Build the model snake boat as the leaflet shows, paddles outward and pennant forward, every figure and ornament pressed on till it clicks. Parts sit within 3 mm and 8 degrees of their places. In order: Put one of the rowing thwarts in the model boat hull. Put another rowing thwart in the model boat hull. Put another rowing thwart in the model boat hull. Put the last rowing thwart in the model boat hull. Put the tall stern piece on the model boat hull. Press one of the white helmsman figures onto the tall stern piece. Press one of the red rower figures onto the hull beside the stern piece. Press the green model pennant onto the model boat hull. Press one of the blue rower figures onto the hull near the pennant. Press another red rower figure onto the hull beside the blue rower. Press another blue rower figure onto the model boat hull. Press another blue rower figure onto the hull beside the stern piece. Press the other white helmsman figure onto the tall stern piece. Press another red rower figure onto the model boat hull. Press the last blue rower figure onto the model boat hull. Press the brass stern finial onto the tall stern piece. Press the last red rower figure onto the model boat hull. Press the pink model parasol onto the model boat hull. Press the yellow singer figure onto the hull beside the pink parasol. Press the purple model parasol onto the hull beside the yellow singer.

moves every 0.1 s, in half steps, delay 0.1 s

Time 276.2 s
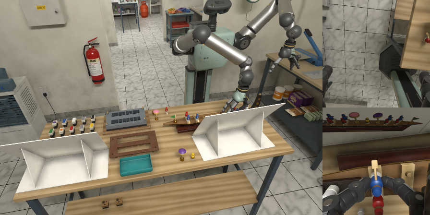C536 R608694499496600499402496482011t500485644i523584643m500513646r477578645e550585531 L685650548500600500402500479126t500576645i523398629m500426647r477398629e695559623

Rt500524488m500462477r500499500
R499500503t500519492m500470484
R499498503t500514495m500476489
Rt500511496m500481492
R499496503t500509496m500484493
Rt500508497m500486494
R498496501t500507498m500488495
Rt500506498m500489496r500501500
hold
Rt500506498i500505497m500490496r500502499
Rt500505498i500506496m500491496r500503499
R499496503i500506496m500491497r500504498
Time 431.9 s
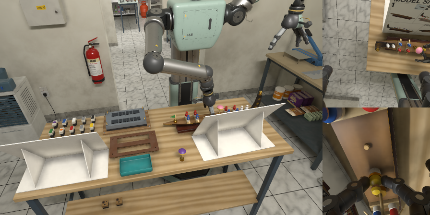C536 R569694496524597505495496600014t500482645i523580644m500514647r477580644e485598469 L648592497500600500402500479126t500576645i523398629m500426647r477398629e657502572

Ri500504498
R498494501m500493498r500503499
Rt500505498r500502499
Ri500502499r500502499
hold
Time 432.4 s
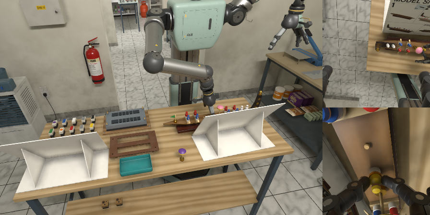C536 R569694496524597505495496600016t500482645i523585641m500515647r477585642e485598469 L648592497500600500402500479126t500576645i523398629m500426647r477398629e657502572

hold
Rt500502499m500496498
Rt500500501i500499500m500499500r500499500
Rt500499500m500501500
Rt500499500
Rt500499500m500501500
Rt500498500m500501500r500501500
Rt500495500i500502500m500505500r500502500
Rt500494499i500508496m500507499r500508495
Rt500496499i500511493m500505499r500512492
Rt500499500i500513491r500511492
Ri500511492r500510492
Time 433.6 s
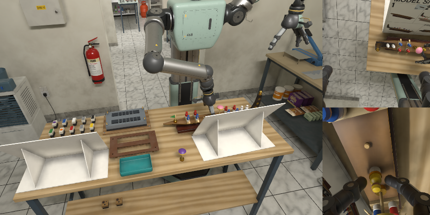C536 R569693496524597505495496600028t500476645i523592637m500521647r477593636e485598469 L648592497500600500402500479126t500576645i523398629m500426647r477398629e657502572

Ri500507494r500507495
Ri500503497
Ri500502498r500503498
hold
hold
hold
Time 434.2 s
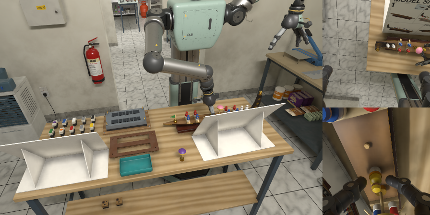C536 R569693496524597505495496600027t500477645i523600631m500522647r477603629e485598469 L648592497500600500402500479126t500576645i523398629m500426647r477398629e657502572

Ri500504497
hold
Ri500502498
hold
R497496503
R497490503
R498480501
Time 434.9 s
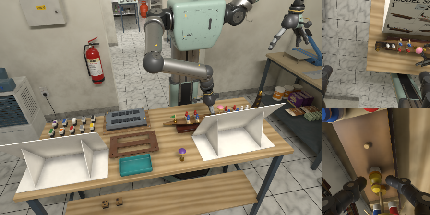C536 R568693496524597505495496600027t500477645i523603629m500522647r477602629e485597469 L648592497500600500402500479126t500576645i523398629m500426647r477398629e657502572

R498468501
R496456500
R489444500
R479444496t500497500m500503500
R472456490t500493500m500507500
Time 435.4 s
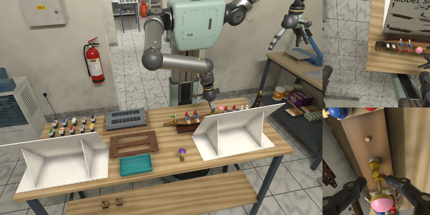C536 R567682496525597505495496600028t500477645i523603629m500522647r477602629e483590467 L648592497500600500402500479126t500576645i523398629m500426647r477398629e657502572

R462470481t500490500m500510500
R449478471t500488500m500511500e447472502
R442482464501500502500m500509500
R438486459500500504500
R439490458499500507500
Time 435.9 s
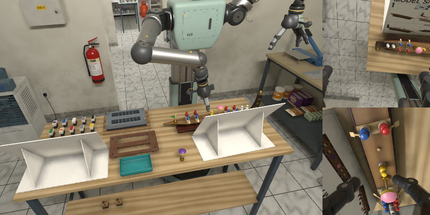C536 R555675488523597505496496600052t500465645i523603629m500534647r477602629e468583468 L648592497500600500402500479126t500576645i523398629m500426647r477398629e657502572

R445496460499502507500
R451498460499502507500
R452500457499500507500
R451500455498500510500
R451500455498502510500
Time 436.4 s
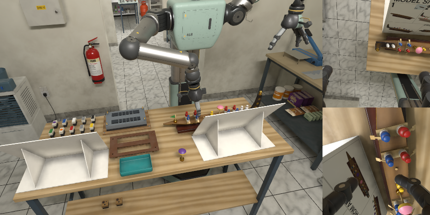C536 R541675476517598504496497600055t500463645i523603629m500536647r477602629e459580470 L648592497500600500402500479126t500576645i523398629m500426647r477398629e657502572

R455498454499502507500
R457498453499502507500e486482503
R459500452497500508500
R462500451497500508500
R465502452499502509500
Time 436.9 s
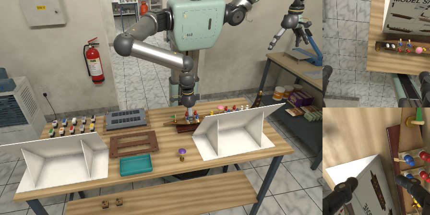C536 R529675463510600502497499600055t500463645i523603629m500536647r477602629e454576471 L647592497500600500402500479126t500576645i523398629m500426647r477398629e657502572

R468502448499502509500
R470504443497500508500
R472506442497500508500
R476506441499502507500
R478510437498502505500
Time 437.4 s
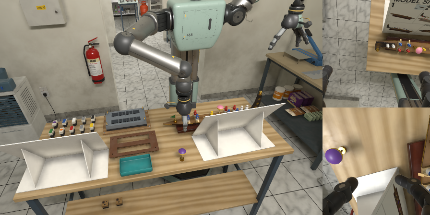C536 R521676447502600501499499600055t500463645i523603629m500536647r477602629e457575470 L647592497500600500402500479126t500576645i523398629m500426647r477398629e657502572

R484512440497500503500
R490514444
R496520448
R498530449e541512490
R498536460
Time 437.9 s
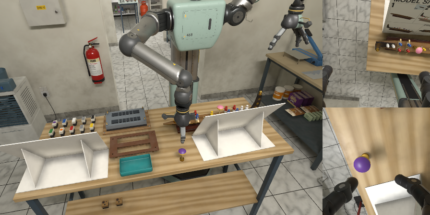C536 R518681430500600500499500600055t500463645i523603629m500536647r477602629e465577468 L647592497500600500402500479126t500576645i523398629m500426647r477398629e657501572

R500534478
R500528494
R498520501
R496512502
hold
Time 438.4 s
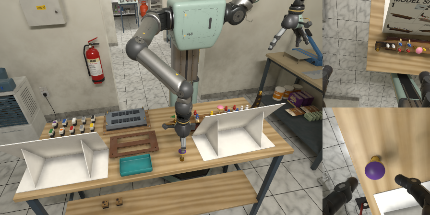C536 R518689426500600500499500600055t500463645i523603629m500536647r477602629e468581468 L647592497500600500402500479126t500576645i523398629m500426647r477398629e658501572

hold
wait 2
R501500502
R503504501
R501508502503500501500
R498514501
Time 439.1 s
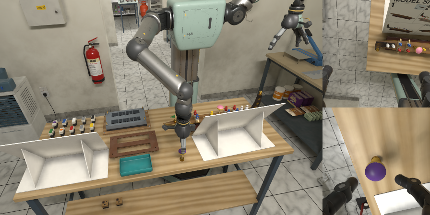C536 R518690425500600500499500600055t500463645i523603629m500536647r477602629e470582467 L647592497500600500402500479126t500576645i523398629m500426647r477398629e658501572

R498522501
R499530503
R499534503
R499534503
R499534503
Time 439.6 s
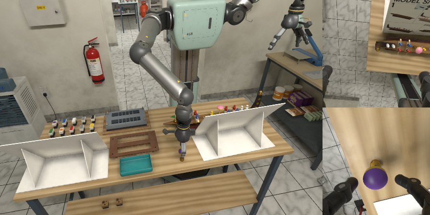C536 R518698425499600501499499600055t500463645i523603629m500536647r477602629e473587468 L647592497500600500402500479126t500576645i523398629m500426647r477398629e658501572

R499530503t500502500m500498500
R499526503t500505500m500495500
R499522503
R501522502t500505500m500495500
R501518502t500506500m500495500
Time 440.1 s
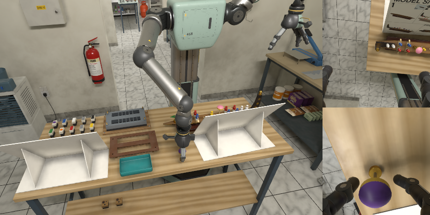C536 R518706425499600501499499600048t500466645i523603629m500532647r477602629e476592468 L647592497500600500402500479126t500576645i523398629m500426647r477398629e658501572

R499514503m500495500
R497510503t500505499i500499501m500493499
R499504503t500514496i500495504m500480494r500497502
R499502503t500502499i500499500m500497499r500500499
Rt500499500i500501499m500503501r500501499
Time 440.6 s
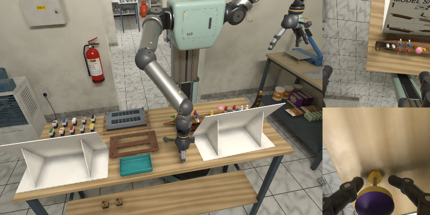C536 R518709425499600501499499600024t500476644i523600631m500518644r477601631e477594469 L647592497500600500402500479126t500576645i523398629m500426647r477398629e658501572

R499500503
hold
Rt500498501
R498498501t500500501m500499500
Rt500504500m500496500
R498500501t500505500
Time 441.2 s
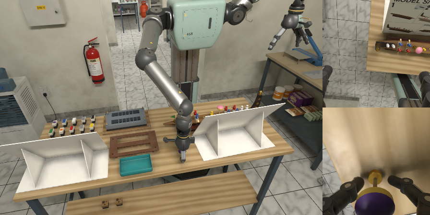C536 R518710425499600501499499600033t500473645i523603629m500524646r477603629e477594469 L647592497500600500402500479126t500576645i523398629m500426647r477398629e658501572

Rt500505500m500496500
Rt500505500m500496500
Rt500505500m500496500
Rt500505500m500496500
Rt500505500m500496500
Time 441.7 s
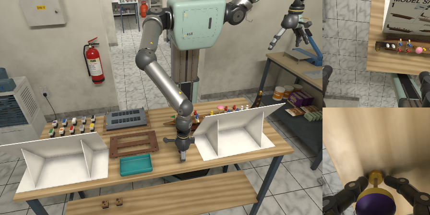C536 R518710425499600501499499600020t500480645i523603629m500518646r477603629e477594469 L647592497500600500402500479126t500576645i523398629m500426647r477398629e658501572

Rt500505500m500496500
Rt500505500m500496500
Rt500499500m500495500
Rt500503499i500499501m500494498r500499501
Rt500505498i500496503m500493497r500496503
Rt500505498i500495504r500495504
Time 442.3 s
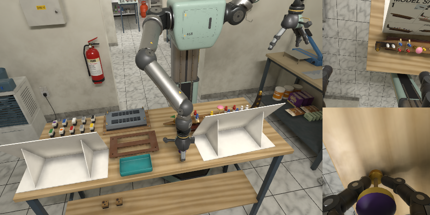C536 R518710425499600501499499600012t500484645i523602629m500513646r477602629e477594469 L647592497500600500402500479126t500576645i523398629m500426647r477398629e658501572

Rt500502499i500497502m500498499r500497502
Rt500496500i500502499m500503500r500502499
Rt500493501i500504497m500507501r500504497
Rt500492501
Rt500493502
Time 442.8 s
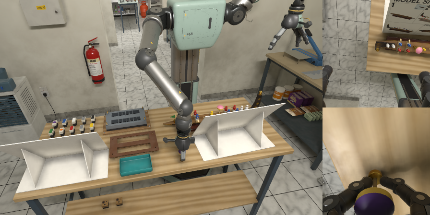C536 R518710425499600501499499600014t500484644i523602629m500516646r477602630e477594469 L647592497500600500402500479126t500576645i523398629m500426647r477398629e658501572

Rt500494502i500501499
R499496503
Rt500499500
R498494501t500501499
R498494501t500503499m500499500
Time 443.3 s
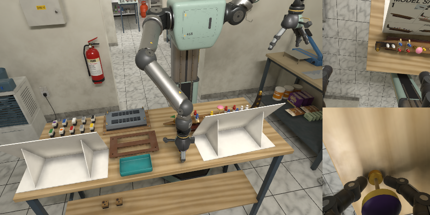C536 R518710425499600501499499600023t500478645i523601631m500519646r477603629e477594469 L647592497500600500402500479126t500576645i523398629m500426647r477398629e658501572

Rt500506500m500496501
Rt500505500m500496500
R499498503t500505500m500495500
Rt500505500m500494500
Rt500505500
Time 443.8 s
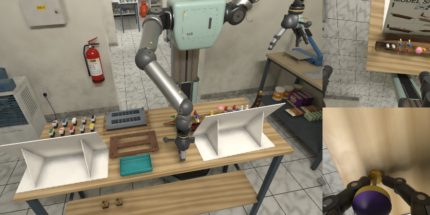C536 R518709425499600501499499600013t500483645i523601631m500514647r477603629e477593469 L647592497500600500402500479126t500576645i523398629m500426647r477398629e658501572

Rt500505500m500495500
Rt500505500m500494500
Rt500501500m500498499
Rt500507497i500500499m500488495r500499501
Rt500513493i500497502m500478488r500496504
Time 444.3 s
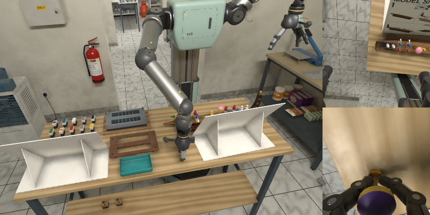C536 R518709425499600501499499600006t500487645i523601631m500511648r477603629e477593469 L647592497500600500402500479126t500576645i523398629m500426647r477398629e658501572

Rt500518490i500494505m500471483r500493506
Ri500494505r500493506
Ri500495503r500493505
R499498503i500496503r500493505
R499496503r500494504
